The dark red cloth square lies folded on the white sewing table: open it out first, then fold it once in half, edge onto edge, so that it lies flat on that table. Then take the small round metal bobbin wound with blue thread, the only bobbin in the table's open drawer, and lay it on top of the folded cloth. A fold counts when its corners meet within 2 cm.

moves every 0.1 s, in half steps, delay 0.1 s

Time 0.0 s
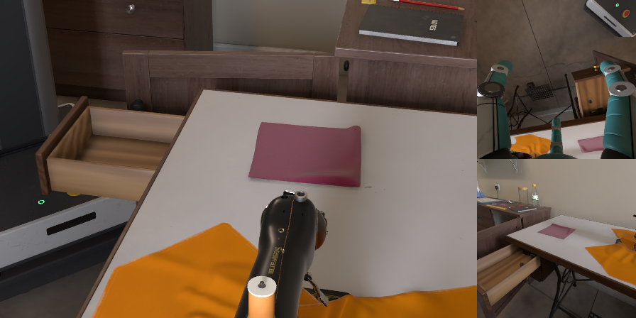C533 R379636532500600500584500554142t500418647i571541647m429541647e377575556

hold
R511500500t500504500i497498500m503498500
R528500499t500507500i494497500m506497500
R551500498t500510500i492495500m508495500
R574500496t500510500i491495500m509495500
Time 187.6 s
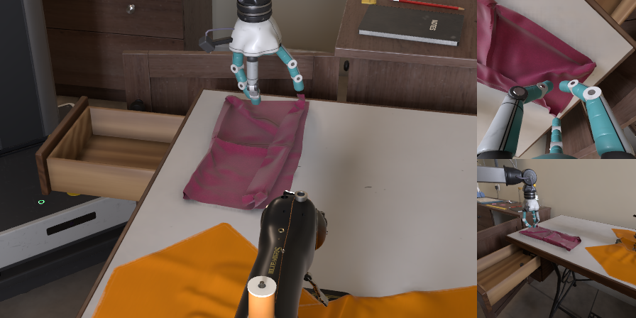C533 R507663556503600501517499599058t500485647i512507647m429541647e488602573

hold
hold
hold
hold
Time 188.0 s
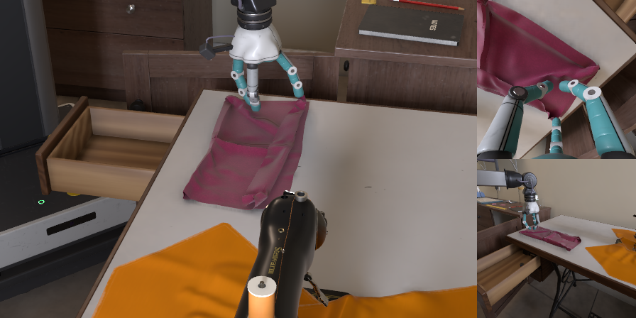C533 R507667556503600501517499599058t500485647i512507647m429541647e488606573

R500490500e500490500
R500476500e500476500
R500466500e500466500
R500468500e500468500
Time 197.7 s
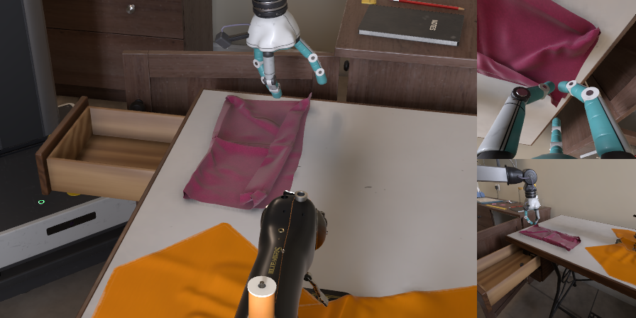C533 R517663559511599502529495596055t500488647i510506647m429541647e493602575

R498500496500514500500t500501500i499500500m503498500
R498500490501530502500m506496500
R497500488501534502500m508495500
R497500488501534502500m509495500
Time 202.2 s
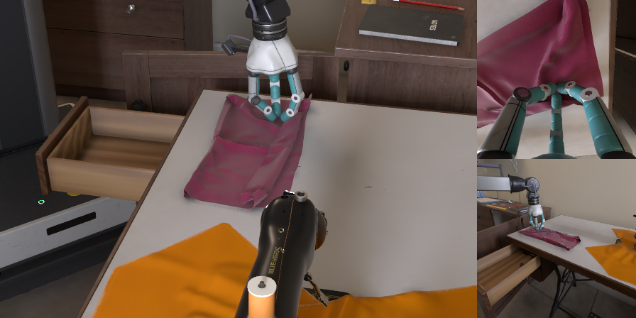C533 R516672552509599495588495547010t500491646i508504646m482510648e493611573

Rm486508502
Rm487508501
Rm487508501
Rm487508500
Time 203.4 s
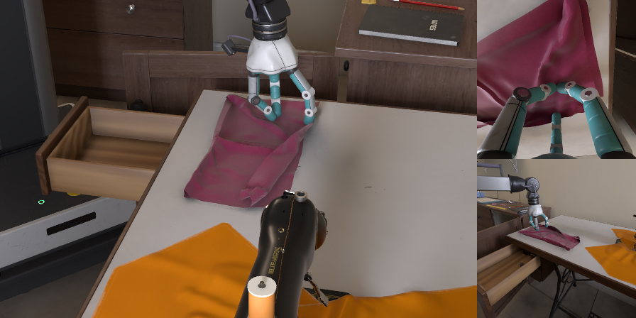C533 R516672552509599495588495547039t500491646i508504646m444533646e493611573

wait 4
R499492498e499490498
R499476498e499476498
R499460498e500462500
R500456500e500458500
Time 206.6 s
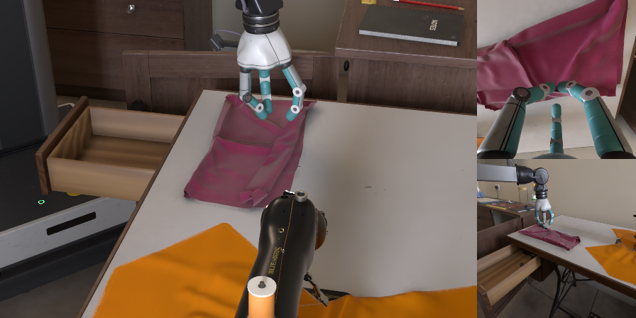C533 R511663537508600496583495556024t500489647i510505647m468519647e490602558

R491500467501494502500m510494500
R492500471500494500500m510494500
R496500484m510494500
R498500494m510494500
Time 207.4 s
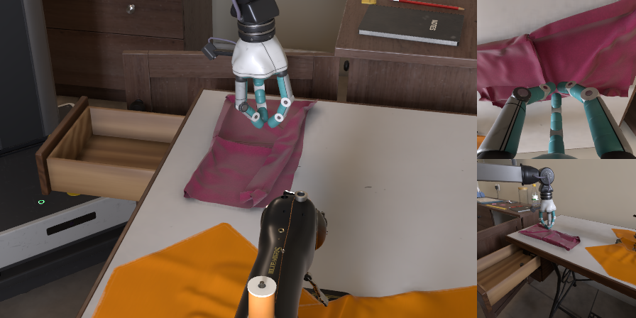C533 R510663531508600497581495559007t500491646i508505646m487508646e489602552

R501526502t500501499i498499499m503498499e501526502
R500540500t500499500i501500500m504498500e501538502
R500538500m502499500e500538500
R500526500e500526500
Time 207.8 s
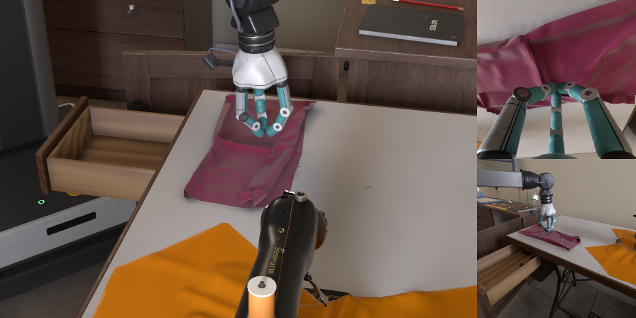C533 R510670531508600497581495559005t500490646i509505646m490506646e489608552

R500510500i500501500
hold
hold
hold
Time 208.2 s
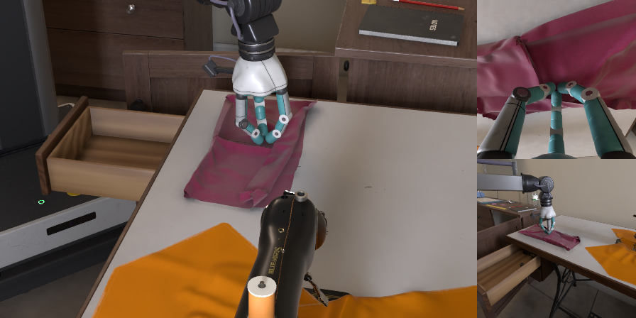C533 R510671531508600497581495559005t500490647i509505646m491505646e489610552

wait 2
R500504500
R500506500
R500506500
R500506500
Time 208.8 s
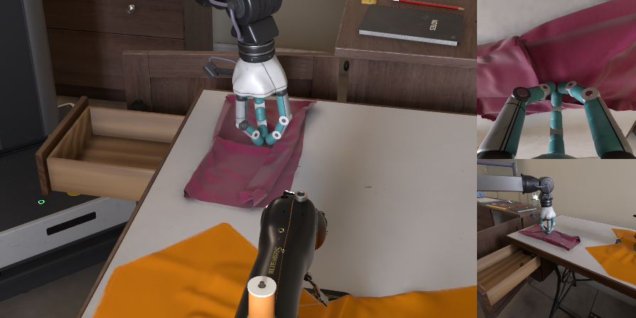C533 R510672531508600497581495559005t500490646i509505646m491505646e489611552

R500508500
R500510500
R502500499i502500501e500498500
Rt500496503
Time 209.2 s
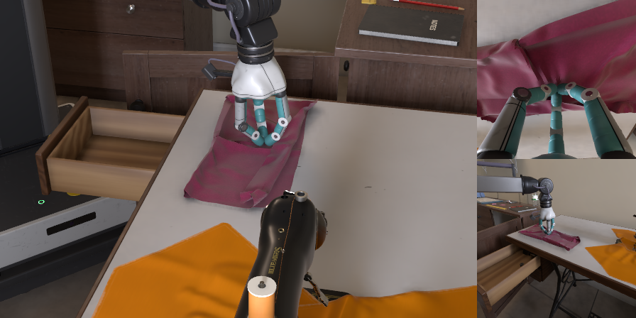C533 R509672531508600496581495559002t500492645i507505645m491505646e489612552

Rt500495503i503500502
Ri503500502
Ri503500502
Rm493504500
hold
Rm484509506
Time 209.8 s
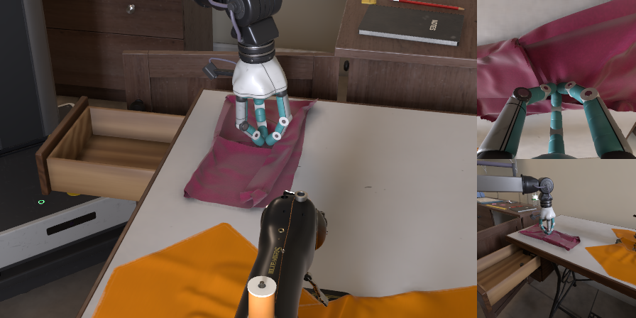C533 R510672531508600497581495559005t500491646i508505646m488507646e489611552

Rm484509505
Rm484510504
Rt500496502m483510504
Rm483510503
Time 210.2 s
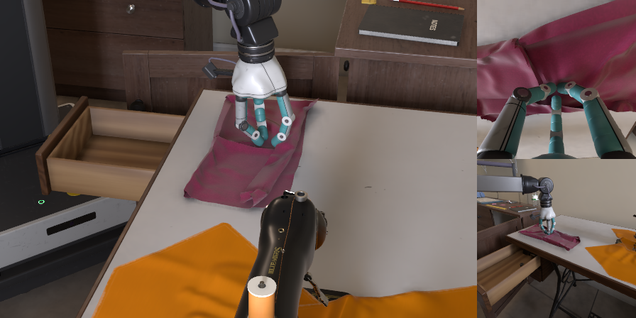C533 R509672531508600497581495559012t500491646i508505646m479512649e489611552

Rm483510503
Rm483510503
Rm483510503
Rm483510502
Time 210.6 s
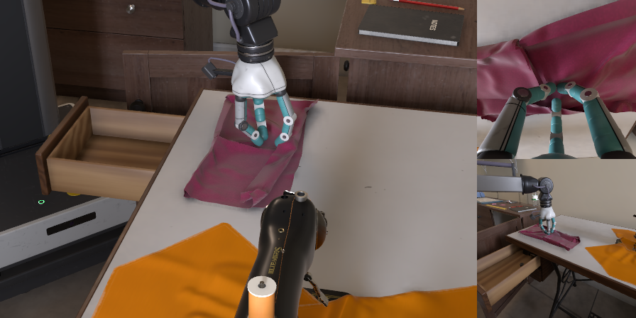C533 R509672531509600497581495559016t500491646i508505646m475515650e489611552

hold
Rm483510502
Rm483510501
Rm483510501
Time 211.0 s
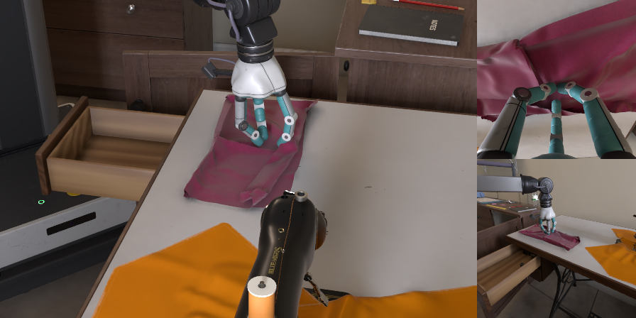C533 R509672531509600496581495559021t500491646i508505646m468518651e489611552

Rm483510500
Rm483510499
Rm486508497
Rm487507497
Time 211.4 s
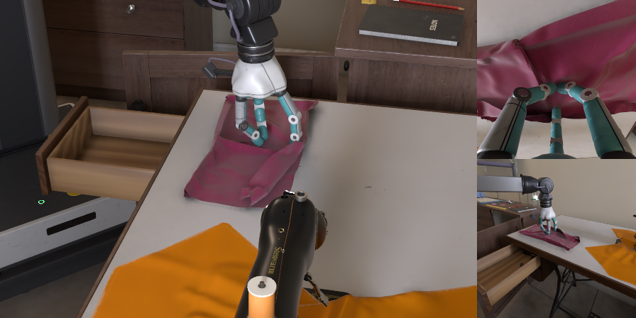C533 R510672531508600497581495559034t500491646i508505646m451528651e489611552

Rm489506496
R501498497
R501484497e500482500
R499468498e500466500
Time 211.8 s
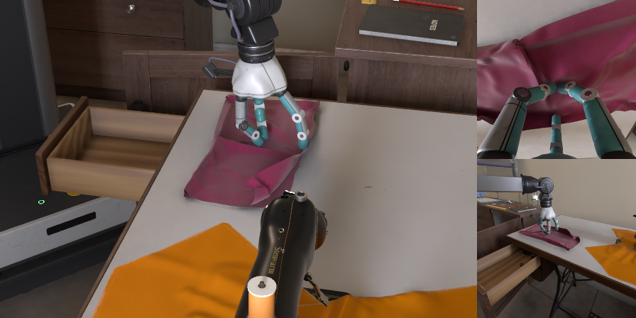C533 R510672531508600497581495559047t500489647i509505647m437536647e489610552

R500456500e500458500
R500460500e500460500
R500512500e502498499
Re500528500
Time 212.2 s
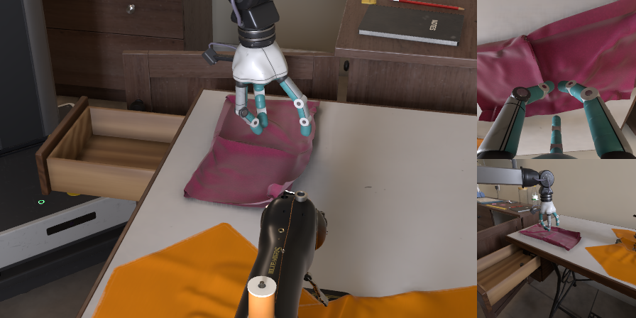C533 R510664531508600497581495559050t500487648i511505648m436537647e489604552

hold
hold
hold
hold
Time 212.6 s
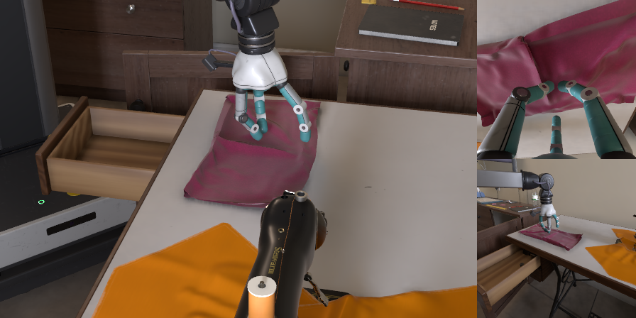C533 R510668531508600497581495559050t500487648i511505648m436537647e489607552

R500492500e500492500
R500480500e500480500
R500470500e500470500
R500470500e500470500
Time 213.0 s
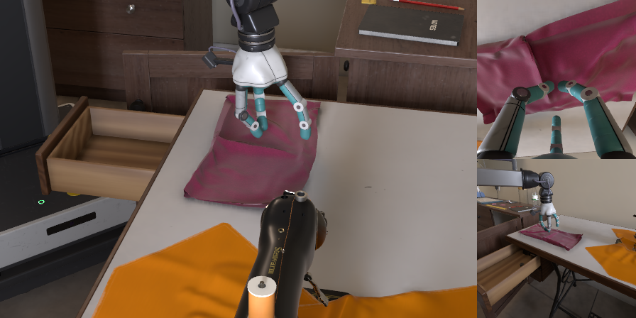C533 R510665531508600497581495559050t500487648i511505648m436537647e489603552

hold
R500496500
hold
hold
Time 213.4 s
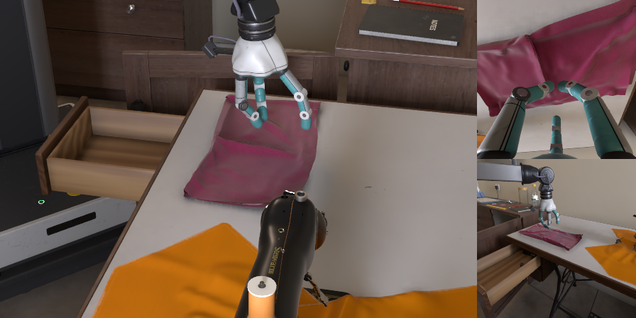C533 R510662531508600497581495559050t500487648i511505648m436537647e489601552

R502500510500510500500t500484499i514509499m539478500
R506500519500522500500t500481499i517511499m536479500
R509500527500530500500t500481498i518511499m525486498
R510500530501532502500t500486499i514509500m503498498
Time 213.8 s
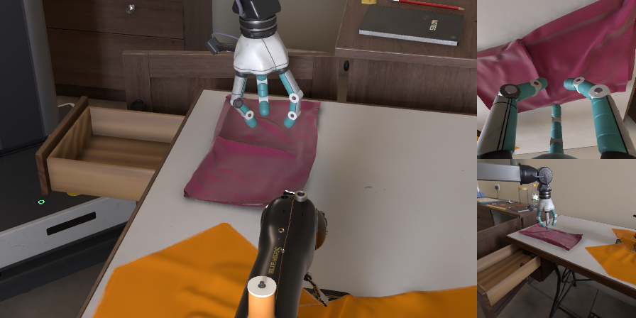C533 R511662534507600496588495547048t500469647i525514647m468518647e490601556

R508500531499534503500t500488500i512507500m494503500
R508500531498534501500t500489500i511506500m491505500
R509500533499534498500t500489500i511506500m491506500
R510500530500534500500t500489500i510506500m490506500
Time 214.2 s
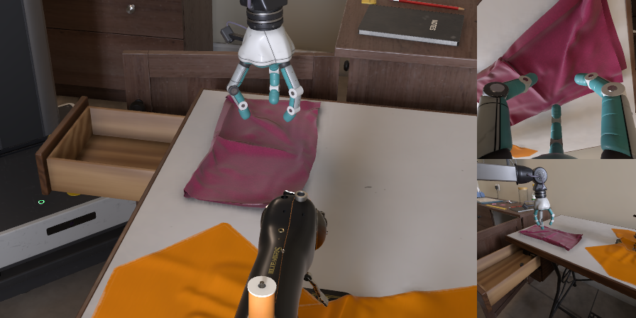C533 R512662540506600493596496527071t500456647i537521647m462522647e492601561

R510500529500534500500t500489500i510506500m490506500
R510500530498532501500
R509500533497532499500
R509500533499534498500
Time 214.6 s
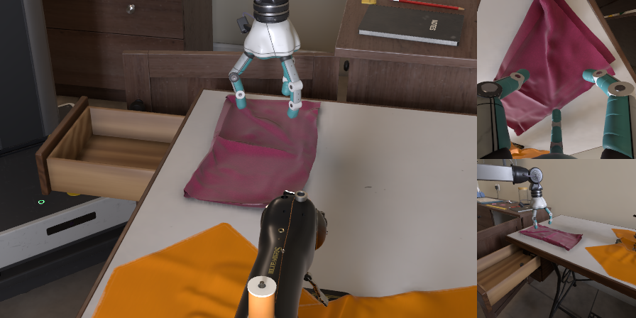C533 R515662548504600491600496498096t500444647i548528647m451528647e495601571

R508500531499534498500
R510498530497534499500
R510498530497534499500
R510498529499532498500
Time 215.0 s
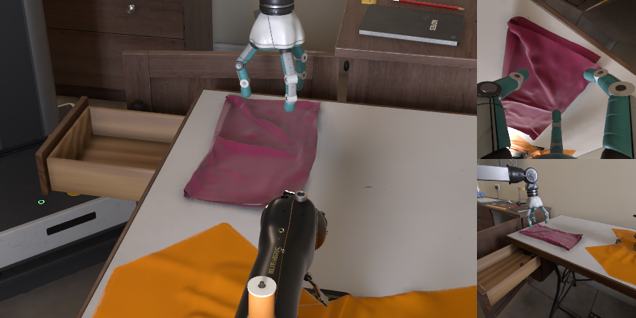C533 R517662555502599489596495473097t500443647i549528647m451528647e498601578

R509500527499528498500
R507500523499524498500
R503500514500514500500
hold
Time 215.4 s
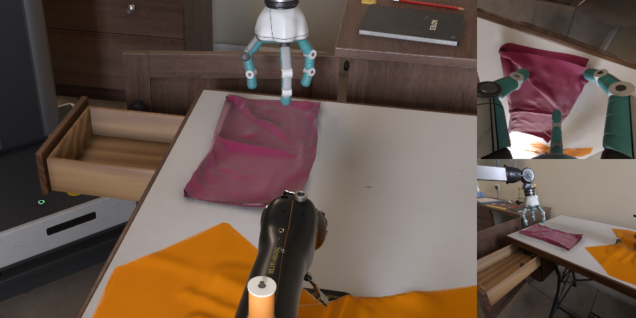C533 R518662559501599488590494457097t500443647i549528647m451528647e499601582

hold
hold
R499508498e498508501
R500520500e498520501
R500524500e499524503
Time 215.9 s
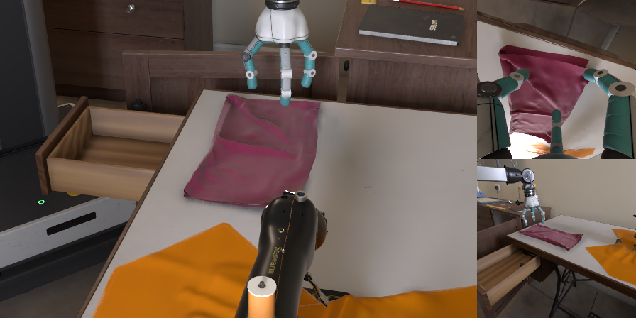C533 R518664559501599488590494457097t500443647i549528647m451528647e499603583

R500516500e499516503
hold
hold
R499498503
R498500505
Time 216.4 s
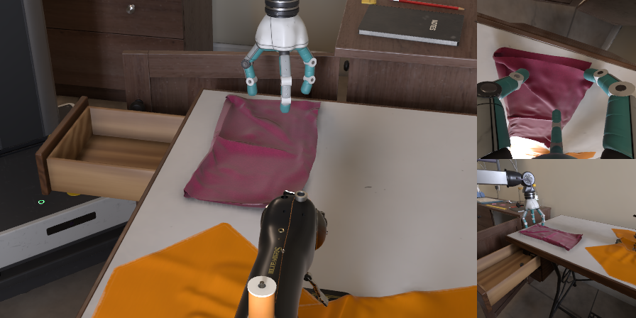C533 R518666559501599488590494457097t500443647i549528647m451528647e499605583

R498500505
hold
hold
hold
R500504500
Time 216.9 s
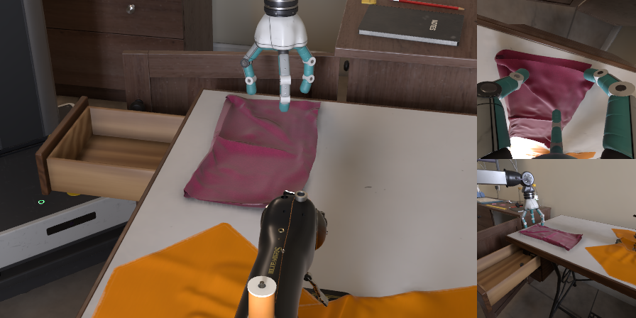C533 R518666560501599488590494457097t500443647i549528647m451528647e499605583

R500514500e499514503
R500522500e499522503
R500520500e499520503
hold
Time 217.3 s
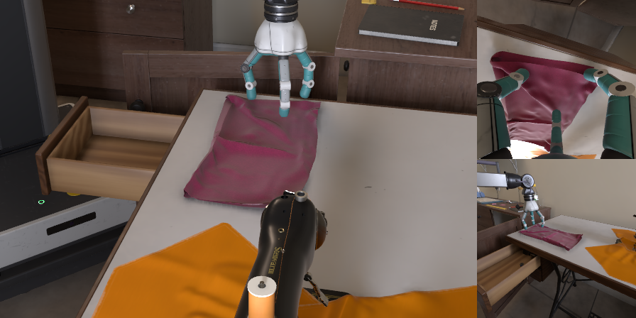C533 R518670560501599488590494457097t500443647i549528647m451528647e499609584

hold
hold
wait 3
R500502500
R500504500
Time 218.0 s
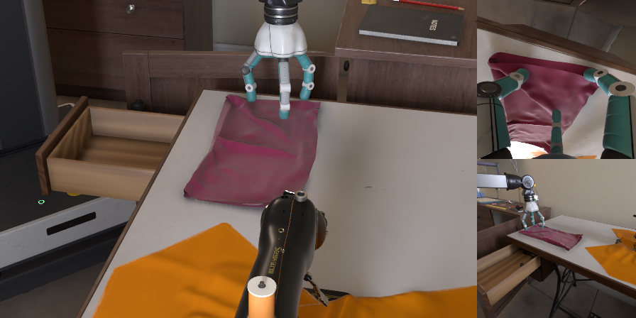C533 R518670560501599488590494457097t500443647i549528647m451528647e499609584

R500506500
R500508500
R500508500
R500508500
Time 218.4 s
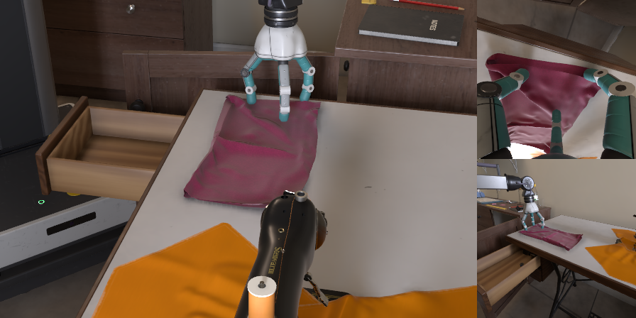C533 R518671560501599488590494457097t500443647i549528647m451528647e499610584

R500500500
Rt500499500i501500500
hold
Rt500499500i502500500
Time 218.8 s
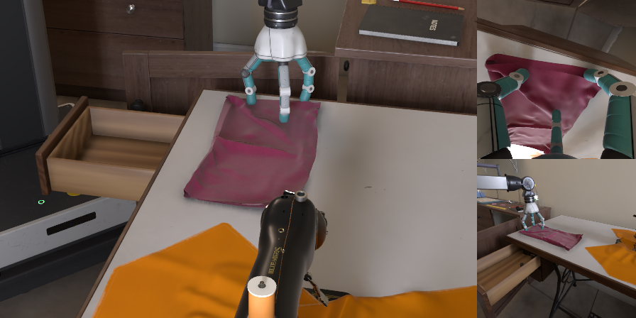C533 R518671560501599489590494457097t500443646i549529646m451528647e499610583

Ri501500500
Rt500498500i502501500m498501500
R497500497t500494500i506503500m495503500
R494500496t500489500i510505500m493504500
R493500494t500486500i514507500m491505500
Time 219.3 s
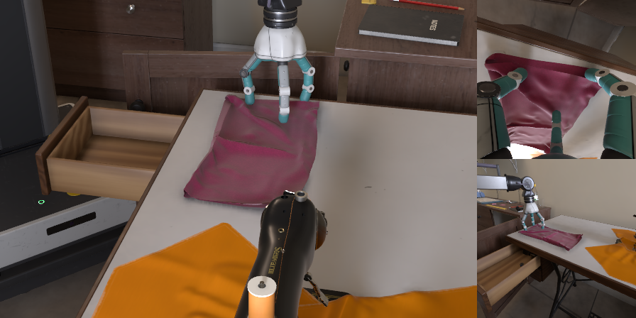C533 R517671560501599488590494457104t500439647i551530646m448530647e499610583

R493500494t500488499i512507500
R493500494i509505499
R493500494
hold
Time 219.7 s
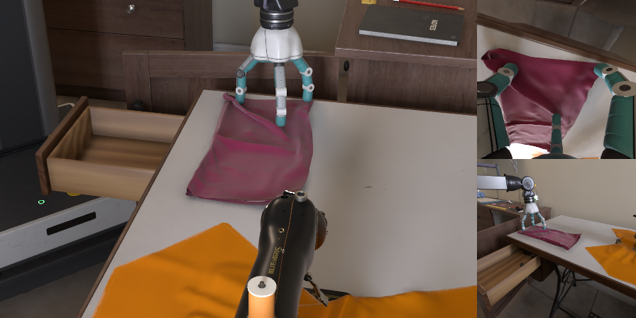C533 R516671559501599488590494457128t500426646i564536646m441534647e497610582

Ri499500500
Rt500508501i495497501m503498500
Rt500515502i487493503m511494501
Rt500521502i479488503m519489501
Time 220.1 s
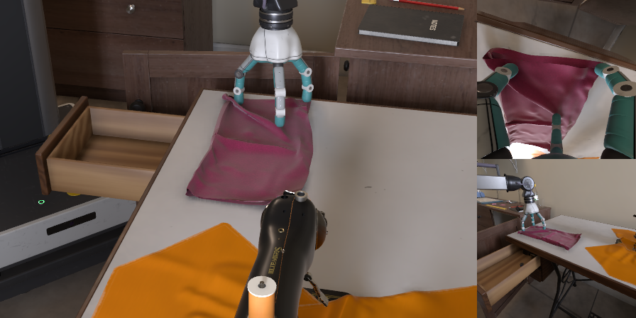C533 R516671559501599488590494457120t500432647i561535647m444532647e497610582

Rt500520501i477487502m521488500
Rm514492500
R498498496t500507499i489493499m504497499
R498484496t500504499e499482503
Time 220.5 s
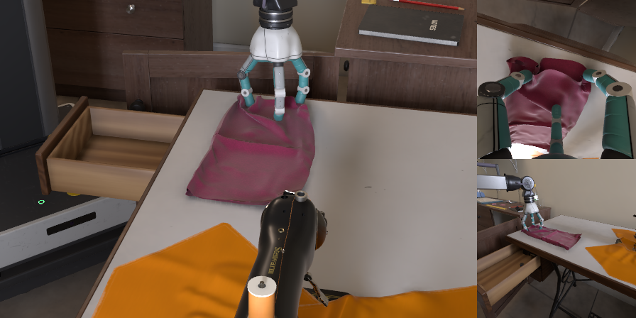C533 R516671559501599489590494457082t500450647i546527648m463521648e497610582

R499464498t500504499m499500499e502466504
R498450501t500508499i496497499m503499499e502456504
R500450500i497498499m503499499e499454503
R500458500t500496500i503501499m494504500e500458500
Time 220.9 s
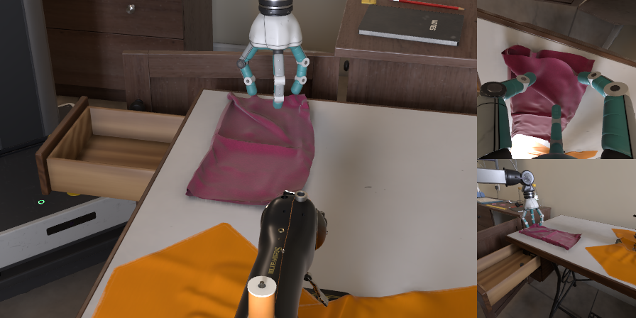C533 R516662558501599488590494457069t500458646i539522647m464521646e497601582

R500502500t500489501i507504500m490506501e499496498
Rt500486500i510506500m488507500e500520500
Rt500488500i510506500m489506500
Rt500489500i510506500m490506500
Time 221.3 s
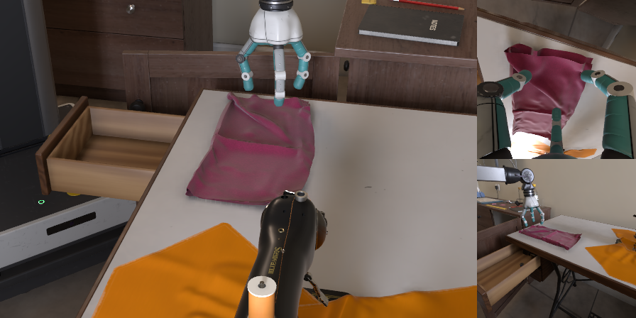C533 R516663558501599488590494457095t500444646i548528647m452528647e497602582

Rt500489500i510506500m490506500
Rt500491500i508505500m492505500
R500496500
R500488500e500488500
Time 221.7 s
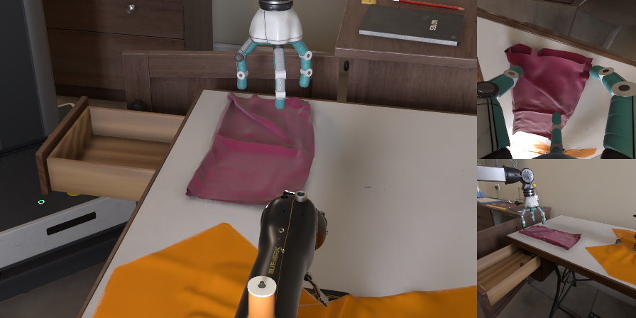C533 R516663558501599488590494457119t500432647i558534647m442534647e497601582

R500480500e500480500
R500478500e500478500
Ri501500500
hold
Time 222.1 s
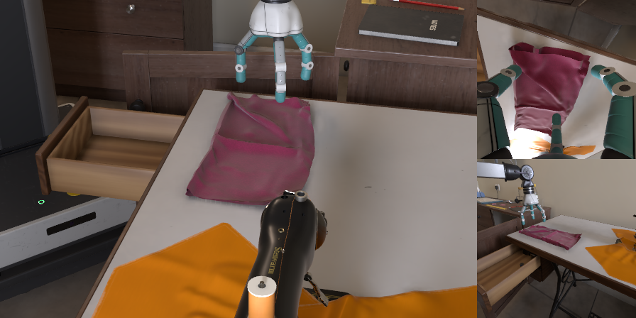C533 R516659558501599488590494457120t500432647i559534647m441534647e497598582

hold
hold
hold
R497498482498502501500t500496500i503502500m496502500
R494498459496504500500t500493500i506504500m493504500
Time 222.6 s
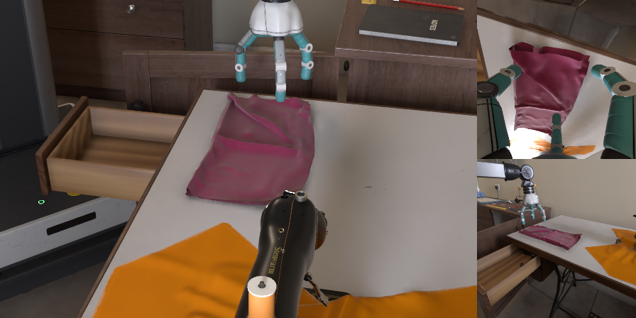C533 R515659557500599487590494456123t500431647i560534647m440535647e497598581

R491498437496506500500t500491500i508505500m491505500
R491498419493506499500t500494501i508505500m492505500
R488498408493506499500t500494500
R487498404491508499500m498501500
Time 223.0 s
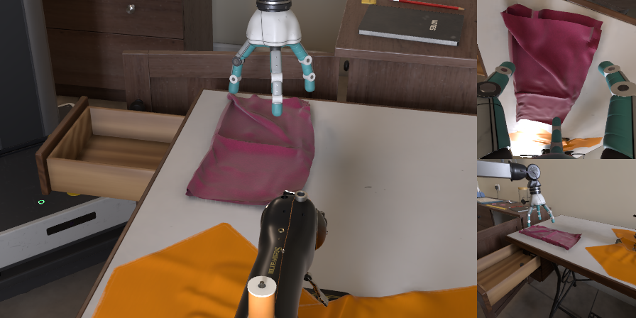C533 R513658541501599483588492453142t500421647i570541647m430541647e496598568

R488496401491508499500
R488496403491508499500
R488496403491508499500
R488496403490508497500
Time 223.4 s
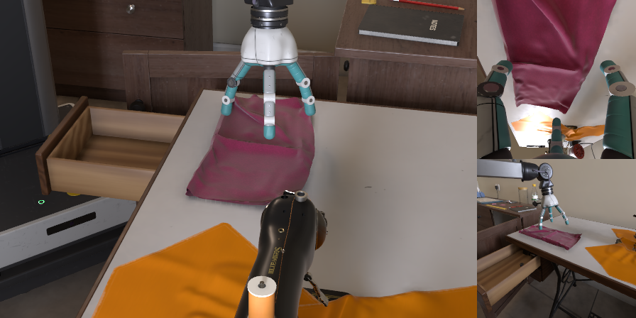C533 R511658519500597477585488448142t500418647i571541647m429541647e495598552

R487496404490508497500
R487494404491508499500
R488494408493508499500
R491494415492508497500
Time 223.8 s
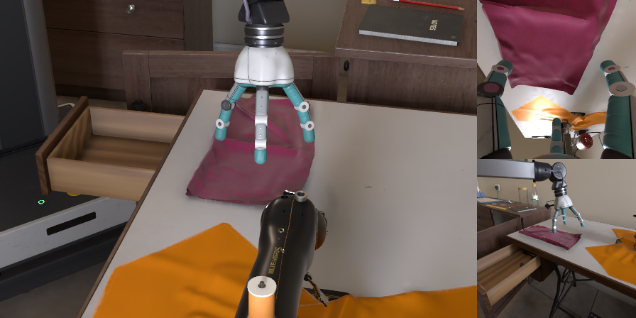C533 R508657498499596471581484444142t500418647i570541647m429541647e493598535

R492496434493506499500
R493498455496504500500
R497498477
hold
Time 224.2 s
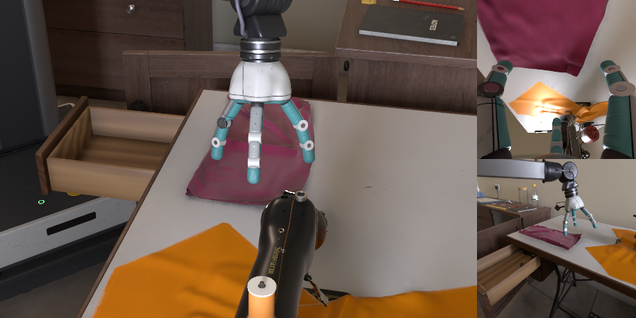C533 R506656488499595468579481442142t500418647i570541647m429541647e493598528

R500498500
hold
R500500500
R500510500e499510503
R500522500e499524503
